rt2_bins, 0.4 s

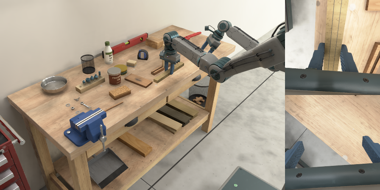R 675 -246 975, 36 35 -87, 69 -72 0, 110. L 711 64 959, 0 0 -100, 100 5 0, 27. Camera -114 1162 1766, 56 -59 -58, -73 -69 0

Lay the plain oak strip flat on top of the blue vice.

0 128 128 128 128 128 128 0 128 135 129 128 128 128 252
